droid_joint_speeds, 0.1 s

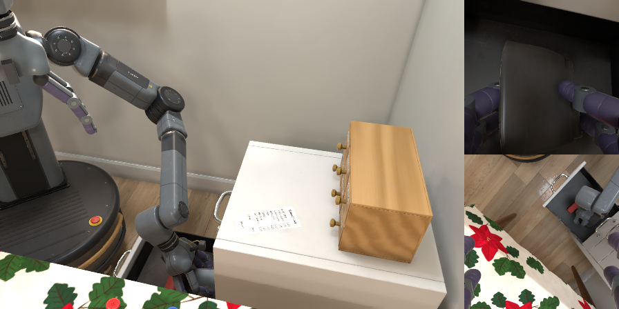R joints 111 6 -72 70 105 -115 -19, 610 91 668, 0 0 -100, 0 100 0, 151, tips 22 -87 176, 22 87 176, -22 87 176, -22 -87 176. L joints 23 49 -40 90 -159 68 -3, 658 368 44, 43 33 -84, 76 -63 14, 29, tips 23 27 172, 22 -21 171, -22 -55 176, -22 55 176. Torso joints 259. Camera 1248 102 1048, -67 41 -62, 52 85 0

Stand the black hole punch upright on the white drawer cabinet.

[0.00, -0.01, 0.00, -0.01, 0.00, 0.00, -0.01, 0.00, 0.000, 0.000, 0.000, 0.000, 0.000, 0.000, 0.000, 0.000, 0.000, 0.000, 0.000, 0.000, 0.04, 0.19, 0.12, 0.13, 0.49, 0.17, -0.23, 0.91, 0.000, 0.000, 0.000, 0.000, 0.000, 0.000, 0.000, 0.000, 0.000, 0.000, 0.000, 0.000, 0.000]
